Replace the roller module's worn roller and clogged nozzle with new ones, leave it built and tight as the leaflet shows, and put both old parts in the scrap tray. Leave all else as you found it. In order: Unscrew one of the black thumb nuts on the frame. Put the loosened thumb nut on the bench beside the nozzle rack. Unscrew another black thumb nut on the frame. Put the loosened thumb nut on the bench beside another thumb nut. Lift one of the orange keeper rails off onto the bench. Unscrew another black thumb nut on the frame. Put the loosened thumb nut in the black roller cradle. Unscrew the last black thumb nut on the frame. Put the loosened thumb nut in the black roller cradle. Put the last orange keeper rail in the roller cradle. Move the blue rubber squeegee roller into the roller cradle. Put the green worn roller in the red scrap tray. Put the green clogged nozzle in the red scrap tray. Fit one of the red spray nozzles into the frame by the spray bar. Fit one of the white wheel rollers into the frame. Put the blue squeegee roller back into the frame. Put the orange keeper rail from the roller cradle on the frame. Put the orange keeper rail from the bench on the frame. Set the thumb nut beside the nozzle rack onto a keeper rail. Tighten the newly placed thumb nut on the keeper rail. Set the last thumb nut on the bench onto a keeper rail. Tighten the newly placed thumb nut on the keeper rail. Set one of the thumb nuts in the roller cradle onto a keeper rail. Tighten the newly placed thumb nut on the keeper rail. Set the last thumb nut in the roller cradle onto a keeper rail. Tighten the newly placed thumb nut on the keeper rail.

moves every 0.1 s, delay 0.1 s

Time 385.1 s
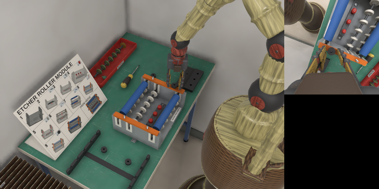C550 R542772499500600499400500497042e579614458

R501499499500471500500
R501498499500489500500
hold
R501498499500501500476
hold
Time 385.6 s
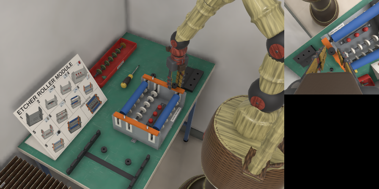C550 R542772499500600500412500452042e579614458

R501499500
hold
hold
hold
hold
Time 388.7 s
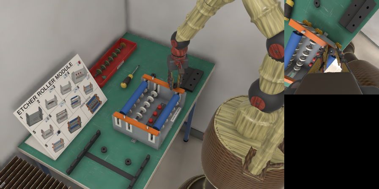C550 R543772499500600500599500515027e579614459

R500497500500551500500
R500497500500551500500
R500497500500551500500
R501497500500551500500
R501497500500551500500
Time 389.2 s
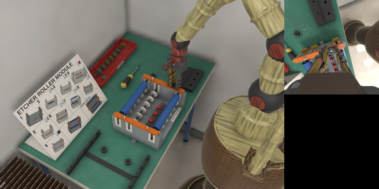C550 R542773498500600500569500428027e579614459

R501497500500551500500
R501497500500551500500
R501497500500551500500
R501497500500547500500
R502497500500529500500
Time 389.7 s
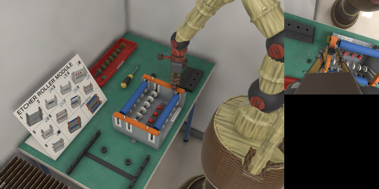C550 R542773499500600500471500404027e579614459

R502497500500510500500
hold
R502497500500500500500
hold
R502497500500500500515
hold
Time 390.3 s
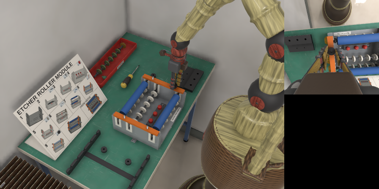C550 R542773499500600500447500415027e579614459

hold
hold
hold
hold
hold
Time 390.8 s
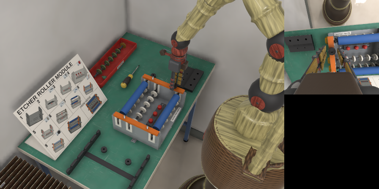C550 R542772499500600500447500415042e580614459

hold
R501500499500496500500
R501500499500478500500
R501499499500460500500
R501498500500451500500
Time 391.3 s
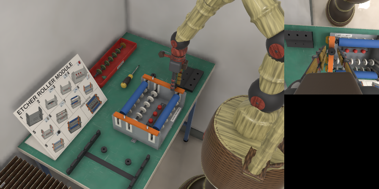C550 R542773499501600500467500406042e579614459

R501498500500449500500
R501498499500449500500
R501499499500450500500
R501499499500450500500
R501499499500449500500
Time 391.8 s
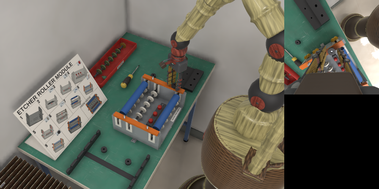C550 R542773499501600500558500418042e579614459

R501498499500449500500
R501498500500449500500
R501498500500449500500
R501499499500450500500
R501499499500450500500
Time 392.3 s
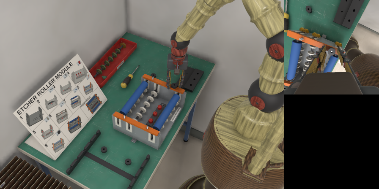C550 R543772499500600501600500492042e579614459

R501499500500449500500
R501498500500449500500
R501498499500449500500
R501499499500449500500
R501499499500450500500
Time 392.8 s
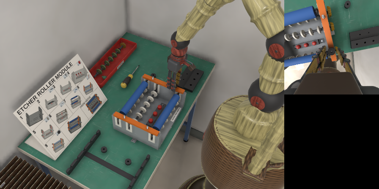C550 R543772499499600500556500583042e579614459

R500499500500450500500
R500498500500449500500
R501498499500449500500
R501499499500449500500
R501499499500449501500
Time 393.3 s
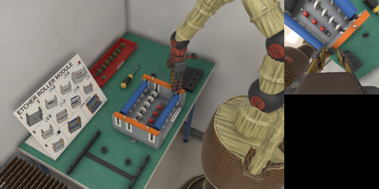C550 R543772499500600500474500597042e579614459

R501499500500450501500
R501498500501450500500
R501498499501449500500
R501498499500449500500
R501499499500450500500
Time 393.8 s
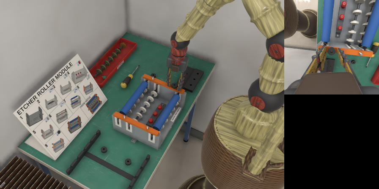C550 R542772499500600500406500534042e579614459

R500499500500450500500
R501498499500453500500
R501498499500470500500
hold
hold
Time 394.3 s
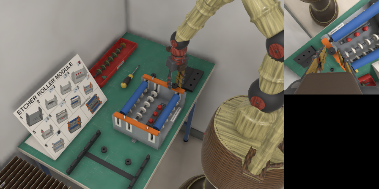C550 R542772499500600499411500454042e579614459

R501499500500500501476
hold
R501498499
hold
hold
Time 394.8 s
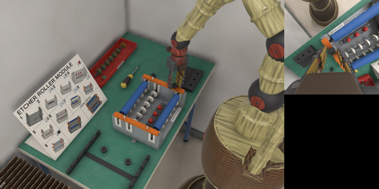C550 R542772499500600499412499453035e579614459

hold
hold
hold
hold
hold
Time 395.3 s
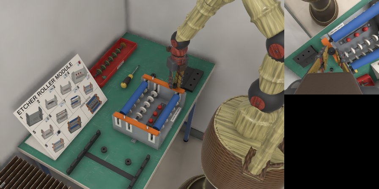C550 R542772499500600499412499453027e579614459

hold
hold
R501499500500522500500
R501499500500543500500
R501499500500550500500
R501499499500550500500
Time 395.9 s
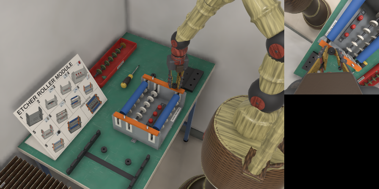C550 R542772499499600499400499492027e579614459

R501499499500551500500
R501499499499551500500
R501499499499551500500
R501499499500551500500
R501499499500551500500
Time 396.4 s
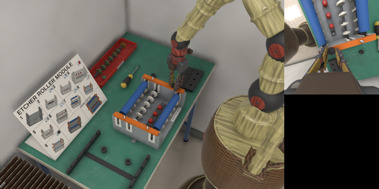C550 R543772499499600500436499577027e579614459

R501499499499551500500
R501499499499551500500
R501499499500551500500
R501499499500551500500
R500499499500551500500
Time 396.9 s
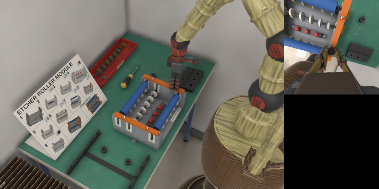C550 R543773499500600501527499596027e579614459

R500499499500551500500
R500499500500550501500
R500499500500550501500
R500499500500551501500
R500499500500551501500
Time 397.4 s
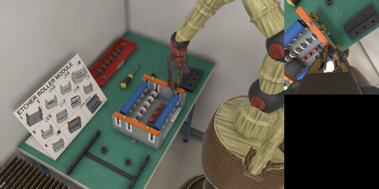C550 R543773499500600501594500534027e579614459

R500498500500551501500
R500498500500551501500
R500498500500551500500
R500498500501551500500
R501498500501551500500
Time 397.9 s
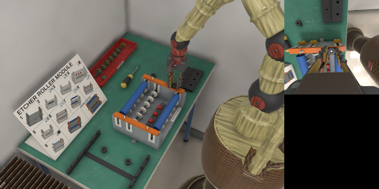C550 R542773499501600500582499442027e579614459

R501498500500551500500
R501498500500551501500
R501498500500551501500
R501498500500551500500
R501498500500550500500
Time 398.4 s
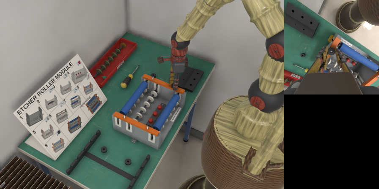C550 R542773499500600500499500400027e579614459

R501498500500547500500
R501498500500530500500
hold
hold
hold
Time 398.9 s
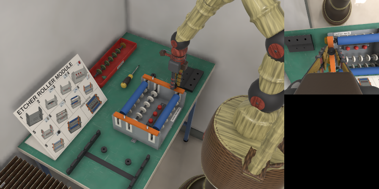C550 R542773499500600499447500415027e579614459

R502498500500500500515
hold
hold
hold
hold
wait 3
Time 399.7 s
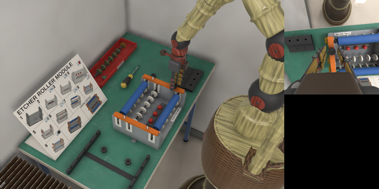C550 R542772499500600499447500415042e579614459

hold
R500499499
R500499499500488500500
R501499500500468500500
R501499500500454500500
R501499499500450500500
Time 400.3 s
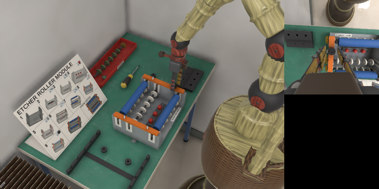C550 R542773499500600499459500409042e579614459

R501499499500450500500
R501498499500449500500
R501498499500449500500
R501498499500449500500
R501499499500450500500
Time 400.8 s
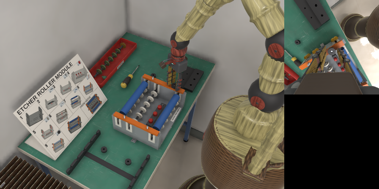C550 R542773499501600500558500419042e579614459

R501499500500450500500
R501499500500449500500
R501499499500449501500
R501498499500449501500
R501498500500449500500
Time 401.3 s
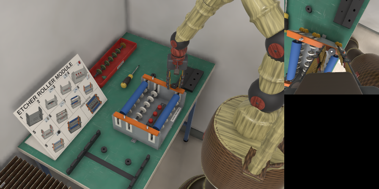C550 R542773499500600501600500501042e579614459

R501498500500450500500
R501499499500450500500
R501499499501449500500
R501499499501449500500
R501498499500449500500
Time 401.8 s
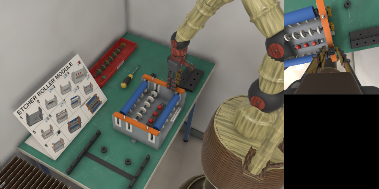C550 R543773499499600501557500582042e579614459

R501498500500450500500
R501499500500450500500
R501499499500449500500
R501499499500449500500
R501498499500449500500
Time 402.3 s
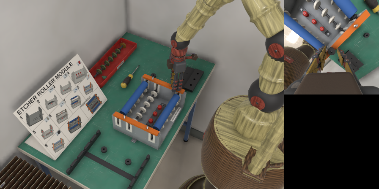C550 R543773499499600500474500597042e579614459

R501498499500449500500
R500498500501450500500
R500499500501450500500
R501499499500449500500
R501499499500449500500
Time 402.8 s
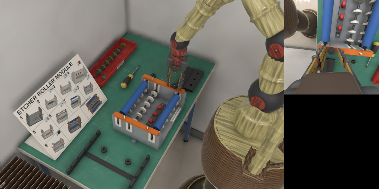C550 R542773499500600500406500534042e579614459

R501499499500450500500
R501498499500461500500
R501498499500481500500
hold
hold
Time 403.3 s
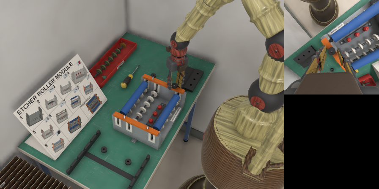C550 R542773499500600500411500454042e579614459

R501499500500500500476
hold
hold
hold
hold
hold
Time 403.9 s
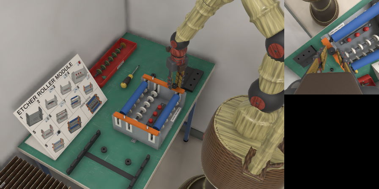C550 R542773499501600500412500453036e579614459

hold
hold
hold
hold
hold
